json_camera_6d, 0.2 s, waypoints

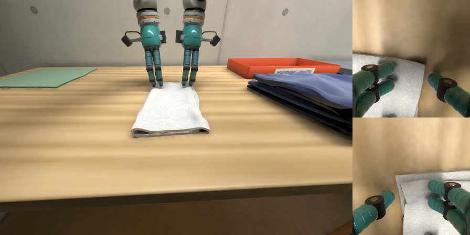R 35 -129 442, -8 87 48, 5 48 -87, 40, tips 0 -29 145, 12 28 147, -12 28 146. L -62 -127 439, 9 87 48, -5 -47 88, 40, tips 0 29 145, 12 -28 147, -12 -28 147. Base. Head 0 32. Camera 152, 0 -85 -53
{"right": {"position": [0.035, -0.129, 0.442], "rotation": [0.995, 0.048, 0.087, 0.054, 0.482, -0.874], "gripper": 0.040, "thumb": [0.000, -0.029, 0.145], "index": [0.012, 0.028, 0.147], "middle": [-0.012, 0.028, 0.146]}, "left": {"position": [-0.062, -0.127, 0.439], "rotation": [-0.995, 0.101, 0.003, -0.046, -0.475, 0.879], "gripper": 0.040, "thumb": [0.000, 0.029, 0.145], "index": [0.012, -0.028, 0.147], "middle": [-0.012, -0.028, 0.147]}, "base": [0.000, 0.000, 0.000], "head": [0.001, 0.559]}

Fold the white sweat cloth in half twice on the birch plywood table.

{"right": {"position": [0.035, -0.126, 0.444], "rotation": [0.995, 0.047, 0.087, 0.054, 0.483, -0.874], "gripper": 0.040, "thumb": [0.000, -0.029, 0.145], "index": [0.012, 0.028, 0.147], "middle": [-0.012, 0.028, 0.146]}, "left": {"position": [-0.062, -0.123, 0.442], "rotation": [-0.995, 0.103, 0.011, -0.039, -0.474, 0.879], "gripper": 0.040, "thumb": [0.000, 0.029, 0.145], "index": [0.012, -0.028, 0.146], "middle": [-0.012, -0.028, 0.146]}, "base": [0.000, 0.000, 0.000], "head": [0.001, 0.559]}
